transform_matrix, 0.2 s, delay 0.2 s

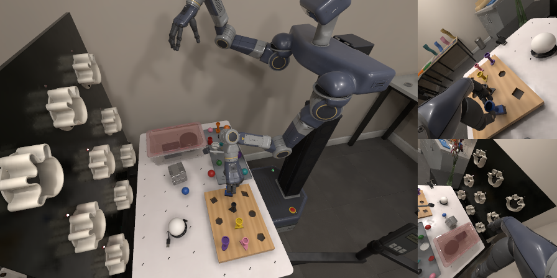R 552 -151 571, 0 0 -100, 85 52 0, 96, tips 15 -12 123, 21 106 124, 4 106 125, -13 107 122, -28 104 102. L 456 283 90, 1 1 -100, 0 -100 -1, 20, tips 15 -28 124, 24 -63 125, 6 -63 125, -10 -43 56, -22 -42 51. Base. Camera 605 750 881, -10 -70 -70, -99 17 -3
right matrix: -0.522 0.853 -0.003 0.552 0.853 0.522 0.003 -0.151 0.004 -0.001 -1.000 0.571; gripper: 0.096; thumb: 0.015 -0.012 0.123; index: 0.021 0.106 0.124; middle: 0.004 0.106 0.125; ring: -0.013 0.107 0.122; little: -0.028 0.104 0.102
left matrix: 1.000 -0.002 0.013 0.456 -0.002 -1.000 0.015 0.283 0.013 -0.015 -1.000 0.090; gripper: 0.020; thumb: 0.015 -0.028 0.124; index: 0.024 -0.063 0.125; middle: 0.006 -0.063 0.125; ring: -0.010 -0.043 0.056; little: -0.022 -0.042 0.051
base: 0.000 0.000 0.000

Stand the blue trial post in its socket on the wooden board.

left matrix: 0.999 -0.014 0.031 0.455 -0.014 -1.000 0.021 0.284 0.031 -0.021 -0.999 0.079; gripper: 0.006; thumb: 0.015 -0.036 0.122; index: 0.023 -0.059 0.124; middle: 0.006 -0.060 0.124; little: -0.021 -0.041 0.051
